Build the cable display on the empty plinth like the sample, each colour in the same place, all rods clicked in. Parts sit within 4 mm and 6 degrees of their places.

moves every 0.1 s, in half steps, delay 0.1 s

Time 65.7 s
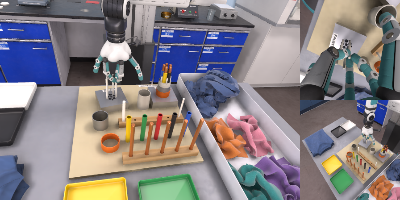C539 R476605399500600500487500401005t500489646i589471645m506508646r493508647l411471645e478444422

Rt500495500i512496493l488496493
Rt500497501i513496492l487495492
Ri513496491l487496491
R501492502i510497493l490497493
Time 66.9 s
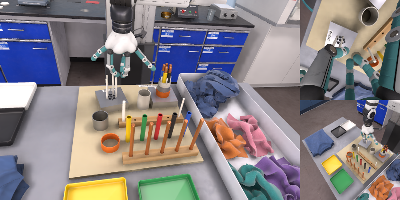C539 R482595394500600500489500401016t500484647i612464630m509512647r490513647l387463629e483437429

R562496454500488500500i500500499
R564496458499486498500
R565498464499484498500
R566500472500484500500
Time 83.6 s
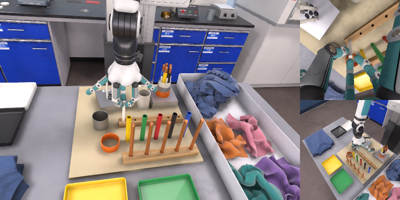C539 R486607369500600500522500402017t500484647i613464629m510514647r490514647l388463630e486453413

Rt500505500m497496500r503496500
Rt500505500m497496500r503496500
Rt500505500m497496500r503496500
Rt500500499m500499500r504495500
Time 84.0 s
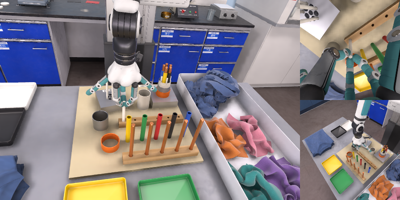C539 R486607369500600500522500402008t500489647i613464629m507511647r493510647l389464631e486453413

Rt500505497i499500500m497496497r503496497l499500499
Rt500511493i496501503m494492494r505493494l502501502
Ri494502505l505502505
Ri494502505l507502506
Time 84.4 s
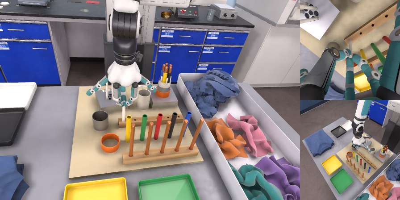C539 R486607369500600500522500402005t500490647i610464631m507510647r494508647l390465632e486453413

R499494503i494502505l507502506
R500486504i494502505l506502504
R499476503i494502504l504501503
R498468501i494502504l504501502
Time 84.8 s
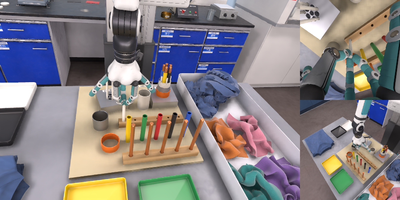C539 R486606370500600500522500402005t500490647i603467637m507510647r494508647l399467639e486452414

R498458501i493502504l504501503
R501448502i493502504m496493496l503501502
R499436503i493502504l503501502
R498426501i493502503l499500499
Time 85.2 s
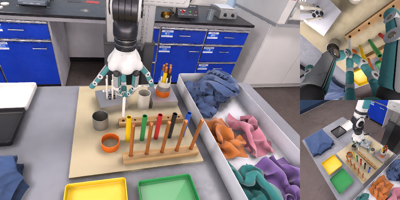C539 R486596370500600500522499402005t500490647i595469642m507510647r494508646l402468641e486446419

R495422503m495492495
R493424512t500511494m494491494r506493495
R487432529t500513492m494490493r506492494
R479444544500502500500r507491494
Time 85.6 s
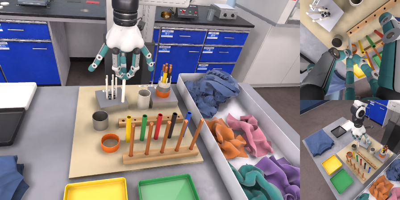C539 R485580371500600499522499402005t500490647i589471645m507510647r494508646l405469643e485436430

R472464556
R468482562
R465494566501502502500
R460496569
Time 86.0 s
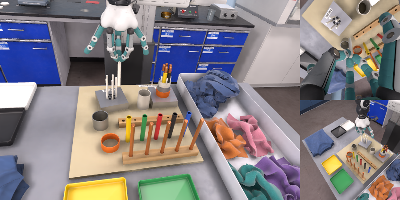C539 R479573383500600499520499402005t500491646i589471645m507509646r494508647l405469643e483429443

R462500568502502499500
R465508564
R473526549500502500500
R485546525
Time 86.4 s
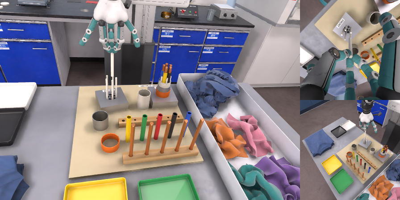C539 R472574397501600499519499402005t500491646i589471645m507509647r494508647l405469643e480425450

R495558507
R497558499
R499552498
R500546500
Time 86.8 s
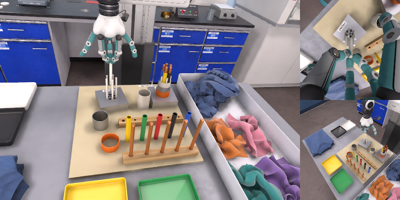C539 R470587399501600500519500402005t500491646i589471645m507509647r494508647l405469643e478430441

R498540501
R499536503
R499530503
R499524503
